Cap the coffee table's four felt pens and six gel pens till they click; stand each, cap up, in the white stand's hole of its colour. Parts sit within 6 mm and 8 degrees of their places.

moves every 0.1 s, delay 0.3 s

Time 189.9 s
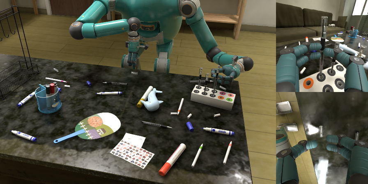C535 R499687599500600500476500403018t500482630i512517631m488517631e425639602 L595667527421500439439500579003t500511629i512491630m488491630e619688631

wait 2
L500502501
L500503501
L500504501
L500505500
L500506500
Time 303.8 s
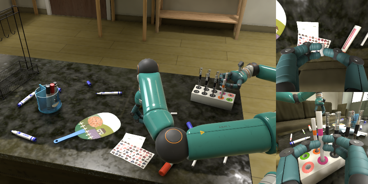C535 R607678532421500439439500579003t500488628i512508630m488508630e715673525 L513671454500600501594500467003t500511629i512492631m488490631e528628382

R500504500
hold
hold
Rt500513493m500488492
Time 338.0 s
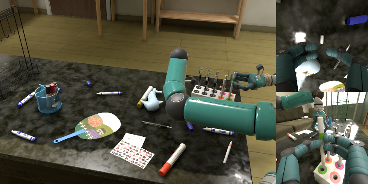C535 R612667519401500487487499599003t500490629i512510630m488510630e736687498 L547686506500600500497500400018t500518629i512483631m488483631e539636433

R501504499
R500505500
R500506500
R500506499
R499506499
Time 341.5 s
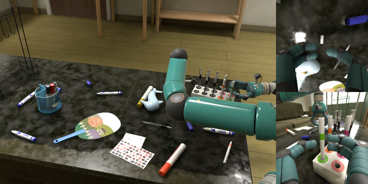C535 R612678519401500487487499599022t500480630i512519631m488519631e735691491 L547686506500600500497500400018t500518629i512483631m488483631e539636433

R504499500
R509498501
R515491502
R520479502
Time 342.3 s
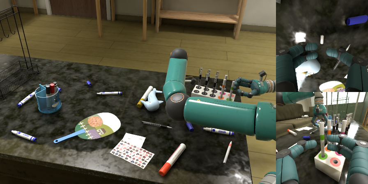C535 R620672519401500487487499599022t500480630i512519631m488519631e743686492 L547686506500600500497500400018t500518629i512483631m488483631e539636433

R492468494522493495500t500502499i500499499m500499499
R483480491533488492500t500504498i500497499m500497499
R477490489539484491500t500506497i500495498m500495498
R475493488542481492500t500505498
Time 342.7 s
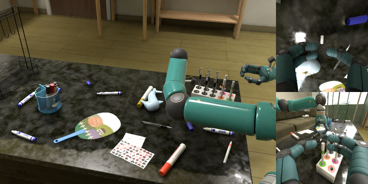C535 R622654519401505484484487598018t500482629i512517630m488517630e745675507 L547686506500600500497500400018t500518629i512483631m488483631e539636433

R474495487542478494500t500497502i500502501m500502501
R473496487541475495500
R473496487539472495500
R473495487537469496500
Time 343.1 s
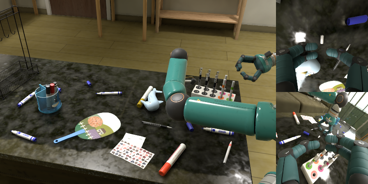C535 R612650514409530470458441568009t500487626i512513628m488513628e731661528 L547686506500600499497499400018t500518629i512483631m488483631e539636433

R474496486536466498500
R476498483534465499500i500500501
R480502475532464500500
R486509466532464502500
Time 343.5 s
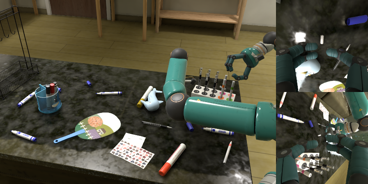C535 R601649508428556460437422503018t500482629i512517630m488517630e706650540 L547686506500600499497499400018t500518629i512483631m488483631e539636433

R493516458532464503500
R498520451532463503500
R501521449530463502500
R501520450526464501500
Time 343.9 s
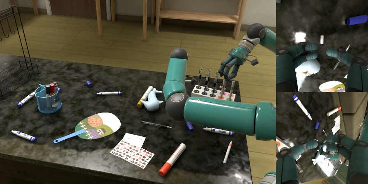C535 R594652496450576459455437437018t500482629i512517631m488517630e683643541 L547686506500600499497499400018t500518629i512483631m488483631e539636433

R502520450524463499500
R503522449523460498500
R503524450522457496500
R502526453520456494500
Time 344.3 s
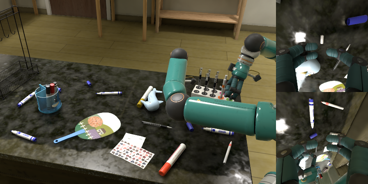C535 R594662475467590472502471404018t500482629i512517631m488517630e662638535 L547686506500600499497499400018t500518629i512483631m488483631e539636433

R501529462517457493500
R500533473514460492500
R500532485510467493500
R500525493506477495500
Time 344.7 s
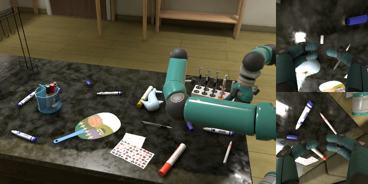C535 R596673454487598488560498420018t500482629i512517631m488517630e641634520 L547686506500600499497499400018t500518629i512483631m488483631e539636433

R500516498503487497500
R500507500
R500501500500499500500
hold
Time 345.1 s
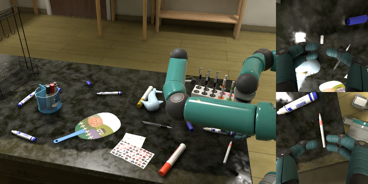C535 R596685449500600499588500452018t500482629i512517631m488517630e636635512 L547686506500600499497499400018t500518629i512483631m488483631e539636433

R500500500
R500503500 L500503500
R501507500 L500507500
R501515499501500500500 L501514500
R500524499 L501521500
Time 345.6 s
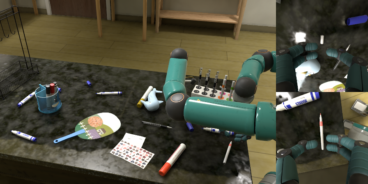C535 R596686449500600499589500454018t500482629i512517631m488517630e636635512 L547686506500600500497500400018t500518629i512483631m488483631e539636433

R499528499 L500526500
R499527500 L500527500
R499523500 L500524500
R499519500 L500518500
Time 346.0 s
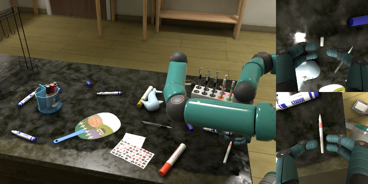C535 R596694449500600500589500454018t500482629i512517631m488517630e636640511 L547693506500600499497499400018t500518629i512483631m488483631e540639432

R499514500 L501512500
R500509500500499500500 L501508500
R500505500t500505501i500495500m500496501 L500505500t500495500i500505500m500505500
R500505501t500505501 L500504500
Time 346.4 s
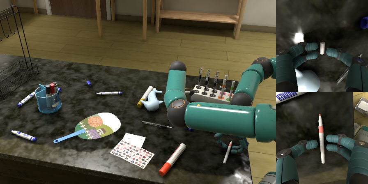C535 R596703449500600500589500454018t500482629i512517631m488517630e637644510 L547703506500600499497499400018t500518629i512483631m488483631e541643432

Rm500496501 L500505499t500495500i500505500m500505500
Rt500503500i500496500m500495500 Lt500497500i500505500m500505500
Ri500496500 Lt500500501
Rt500503501i500496501m500496501 Lt500499499i500501499m500501499
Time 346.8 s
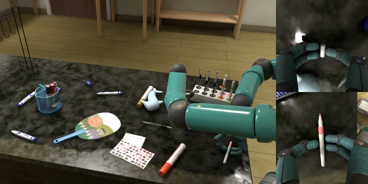C535 R596704448500600500589500455011t500486629i512514630m488515630e638645510 L547704507500600500497500400010t500514629i512487630m488487630e541643432

Rt500498501i500501501m500501501 Lt500493495i500505497m500505497
Rt500504497i500497498m500496498 Lt500487491i500510494m500510494
Rt500510493i500492495m500491495 Lt500486491i500511494m500511494
R501504501t500514490i500488493m500488493 L499502499i500512494m500512494
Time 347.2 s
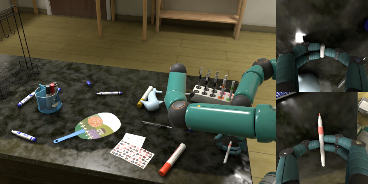C535 R596704448500600500589500455007t500487629i512511630m488511630e638645510 L547704507500600500497500400007t500513629i512489630m488489630e541643432

R500501501t500513492i500489495m500489495 L500500498t500488493
R500495501t500513493i500489495m500489495 L500494499
R500486501i500489495 L500485499
R499477504499504501500t500514492i500488494m500488494 L502475498501497499500
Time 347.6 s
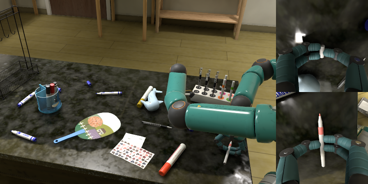C535 R596704448500600500589500455004t500489627i512510628m488510628e638645510 L547704507500600500497500400004t500511627i512490629m488490629e541643432

R499472509498509503500 L505469492502492498500
R499471518495517505500 L509464483503483495500
R499472526492526506500e523493531 L515461473504472491500
R498473535488534507500 L519460465504464487500
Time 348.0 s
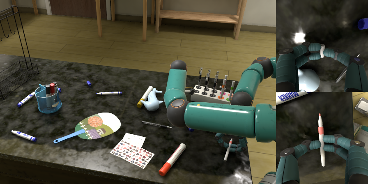C535 R596697450499600499587500451003t500490628i512510629m488510629e638641513 L548696505501600501500501400004t500511628i512490629m488490629e539640430

R497473542485540508500 L522459458503460485500
R497474545482542507500 L523460457501459483500
R497475544480541505500 L523463458500460482500
R497475544478540503500 L525468465499462481500
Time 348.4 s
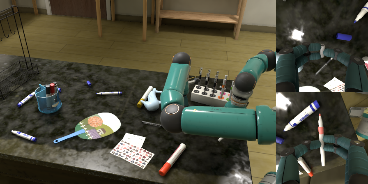C535 R594685462486598488560499420003t500490628i512510630m488510630e652640528 L555680493513599510543504410004t500511628i512490629m488490629e531637413

R497474546476540502500 L531473474497463480500
R496474547474539500500 L540481487495463478500
R497476545473536499500 L550488500494463476500
R498478541474533498500 L557494509492463474500
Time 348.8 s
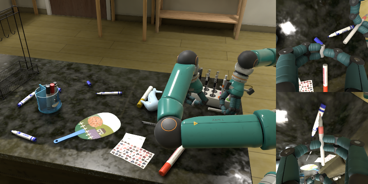C535 R593673481467591473504473404003t500490629i512509630m488509630e673644538 L566664477528593522584487448004t500511628i512490629m488491629e528632395

R499481536475529497500 L561498515490463473500
R501484527478523498500 L558500516490466474500
R504489515484516498500 L550500516490471476500
R505493504490509499500 L538500515492477480500
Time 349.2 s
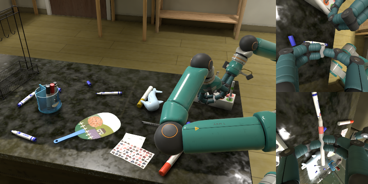C535 R592663499451578461458440432003t500490629i512509630m488510630e688646541 L588659478544583533588453501004t500511628i512490629m488490629e529637398

R504498497496504500500 L523501514494484485500
R503500496 L510502512496491491500
L500501509498496496500
R500500499 L496500506
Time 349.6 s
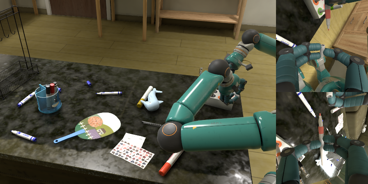C535 R593658504444571456445429456003t500490629i512510630m488510630e693647541 L608659485554573542562432539004t500511628i512490629m488490629e532645407

hold
hold
hold
R501501499
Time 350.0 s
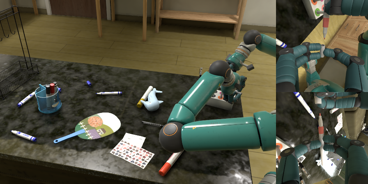C535 R594658504444571457445429456003t500490629i512510630m488510630e694647541 L608660488556571543555429544004t500511628i512490629m488490629e533646408

R502502498
R503503497
R503502496e504497501
R503500496e503497501
R504499496
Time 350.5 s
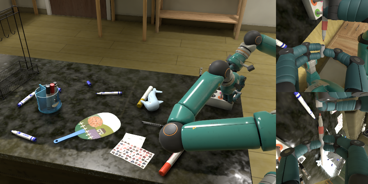C535 R594659503444571457445429456003t500490629i512510630m488510630e694648541 L608660488556571543556429544004t500511628i512490629m488490629e533646408

R504501496
R503501496
R503500496
R503500496
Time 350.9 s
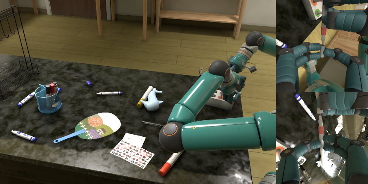C535 R596659501444571457445429456003t500490629i512510630m488510630e696647541 L608660488556571543556429544004t500511628i512490629m488490629e533646408

R503500496
R504500496
R504500496
R503500496
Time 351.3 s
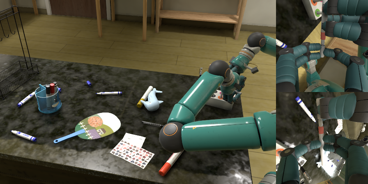C535 R597659499444571457445429456003t500490629i512510630m488510630e696648541 L608660488556571543556429544004t500511628i512490629m488490629e533646408

R503500496 L500500500
R503500496
R503500495
R503500495
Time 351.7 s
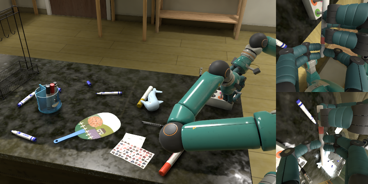C535 R599659497444571457445429456003t500490629i512510630m488510630e697648541 L608660488556571543556429544004t500511628i512490629m488491629e533646408

R503500496
R501500498
R499500500
R498500502
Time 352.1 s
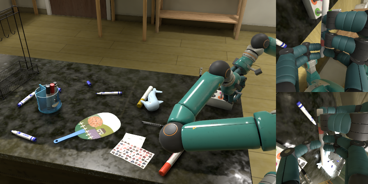C535 R599659496444571457445429456003t500490629i512510630m488510630e698648541 L609660488556571543556429544004t500511628i512491629m488490629e533646408

R497500503
R497500503
hold
hold
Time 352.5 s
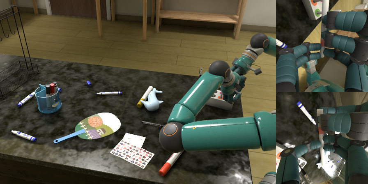C535 R599659497444571456445429456003t500490629i512510630m488510630e697648541 L608660488556571543556429544004t500511628i512491629m488490629e533646408

Lt500489493i500510495m500510495
Rt500514490i500487492m500487492 Lt500495497i500504498m500504498
Lt500501500i500499500m500499500
Lt500502500i500498500m500498500
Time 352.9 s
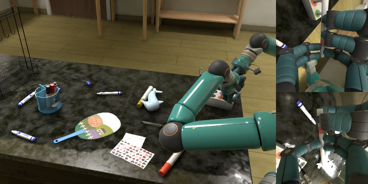C535 R599659497444571456445429456003t500490629i512510630m488510630e697648541 L608660488556571543556429544004t500511628i512491629m488491629e533646408

Lt500503500i500497500m500497500
Lt500504500i500496500m500496500
Lt500507500i500493500m500493500
Lt500505501i500494501m500494501
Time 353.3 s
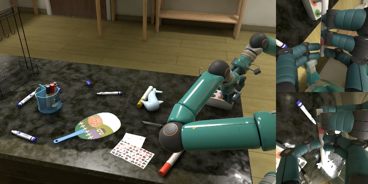C535 R598659497444571457445429456003t500490629i512509630m488510630e697648541 L608660488556571543556429544008t500513628i512488630m488488629e533646408

hold
hold
hold
Lt500501500
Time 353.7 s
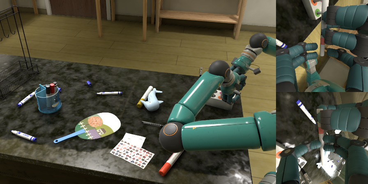C535 R598659497444571457445429456003t500490629i512509630m488510630e697648541 L608660488556571543556429544021t500520629i512482630m488482630e533646408

Lm500499500
L497497498
L493493496500499500500t500498500i500501500m500501500
L486490489495494498500
L479488481490489496500
R501500500 L472490474483480493500t500498499i500502499m500502499
R502500499499501499500 L467494468475472490500t500500501i500501500m500501500
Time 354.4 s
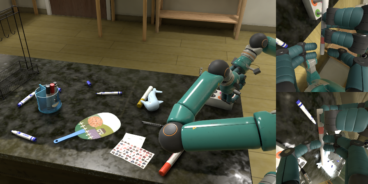C535 R598659497444571457445429456003t500490629i512509630m488510630e697648541 L606658487555571544555430545021t500519629i512482630m488482630e531644405

R511500496494506499500 L464498464472466489500t500499500i500502500m500502500
R523500493487512499500 L464500462471463490500t500500501i500500501m500500501
R536501491480517499500 L466499464473463491500
R544502489474520499500e572502488 L468499468476465492500
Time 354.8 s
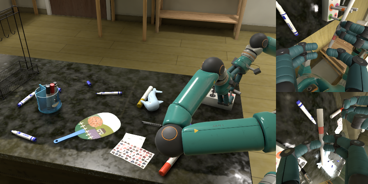C535 R599659497444570456444429458003t500490629i512509630m488510630e699648541 L593654475550577540526443578018t500518629i512483630m488483630e528632388

R544502491470522498500e578495482 L469499470478466493500
R537502499468521498500 L471499471480468494500
R529503509466520498500 L471501473481468494500
R515504528462518497500 L469505479480464495500
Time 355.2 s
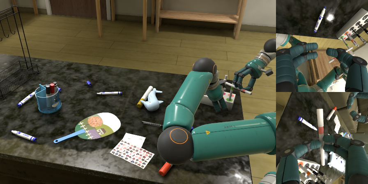C535 R615659493432556453437423498003t500490629i512509630m488509630e727649536 L578654460540585533472477593017t500518630i512483631m488483631e530614369

R501505546458517496500 L466508488479459496500
R493505551459514497500 L469514502481460496500e487530510
R491503549463511497500 L474518515484462497500e477556525
R489506547465509497500 L475522525484461498500e477561538
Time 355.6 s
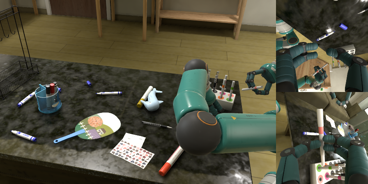C535 R624660500420533450442440555003t500490629i512509630m488509630e745655524 L565655450532591526427506568017t500518630i512483631m488483631e537596361

R487511543467507498500 L474526531484458499500
R487517531475504499500 L473528536484455501500
R489520516486502499500 L472528538485453502500
R492518504495501499500 L471527538487452503500
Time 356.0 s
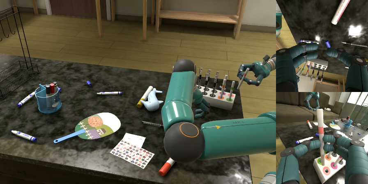C535 R620661522413509452451483586003t500490629i512509630m488509630e738667520 L553664456523595519403521513017t500518630i512483631m488483631e529619374

R496512500499501500500 L471526536488452504500
R498507500 L472526534490454505500
L474526533492457505500
L479522527495464505500
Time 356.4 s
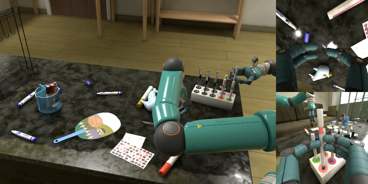C535 R616669528411500453453500589003t500490629i512509630m488509630e733672519 L540676472511599509419515444017t500518630i512483631m488483631e528631395

L486515519497475505500
L492508512498486503500
hold
hold
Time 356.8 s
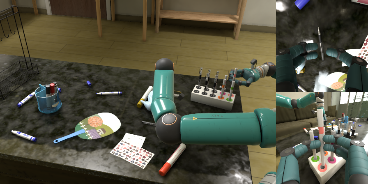C535 R616670528411500454454500589003t500490629i512509630m488509630e733673518 L530686484502600501463502407017t500518630i512483631m488483631e530637410

L500500500501500501500
hold
hold
R501500499
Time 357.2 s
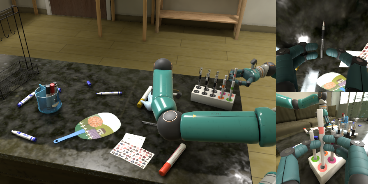C535 R616670528411500454454500589003t500490629i512509630m488509630e733673518 L529687486500600500471500404017t500518630i512483631m488483631e531637411

R502501499
R502503499
R501504499
R501505500
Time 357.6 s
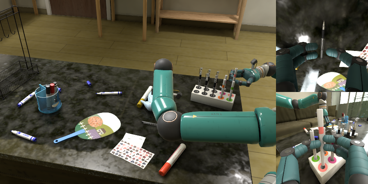C535 R616670528411500454454500589003t500490629i512509630m488509630e733673518 L529687486500600501471501404017t500518630i512483631m488483631e531637411

R501506500
R500507500
R500506499
R500506499
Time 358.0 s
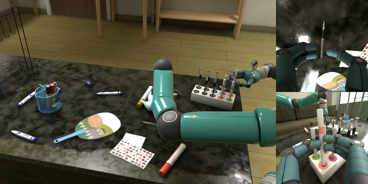C535 R617672528411500454454500589003t500490629i512509630m488509630e733674517 L529687486500600501471501404017t500518630i512483631m488483631e531637411

R500506500
R499506500
R499506500
R500505500
